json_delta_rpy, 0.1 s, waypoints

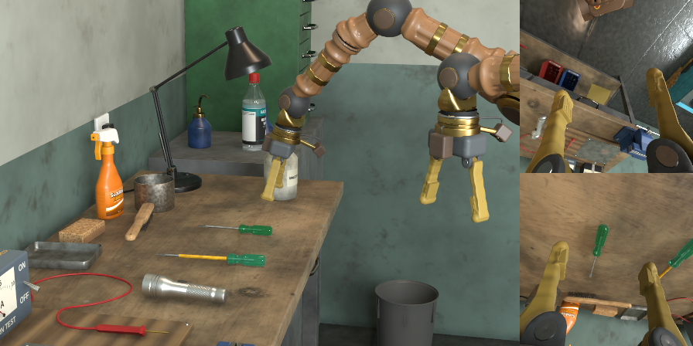R 353 -688 118, 17 -16 -97, 71 71 0, 96. L 426 -58 256, 0 0 -100, 0 100 0, 100. Camera 1391 859 661, -52 -81 -26, -84 54 0

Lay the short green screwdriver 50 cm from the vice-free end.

{"right": {"position": {"x": -27.5, "y": 51.0, "z": 54.8}, "rotation": {"roll": 5.1, "pitch": 5.7, "yaw": 0.8}, "grip": 1.00}, "left": {"position": {"x": 0.0, "y": 0.3, "z": 0.0}, "rotation": {"roll": -0.1, "pitch": -0.1, "yaw": 0.0}}}
